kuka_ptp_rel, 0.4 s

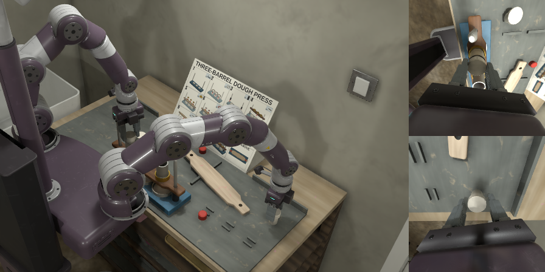R joints 32 56 22 64 0 38 52, 476 -448 65, 0 1 -100, 100 9 0, 52. L joints -21 5 38 111 0 26 -89, 340 81 193, 0 0 -100, 94 -34 -1, 40. Torso joints 771. Base. Camera -467 -836 1226, 61 45 -65, 62 -78 4

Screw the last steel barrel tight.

R: PTP_REL {A1 -0.01, A2 0.07, A3 0.00, A4 -0.05, A5 0.00, A6 -0.01, A7 0.01}
L: PTP_REL {A1 0.07, A2 0.92, A3 0.61, A4 -0.38, A5 0.00, A6 -1.15, A7 -0.06}
L: GRIP(36.7)
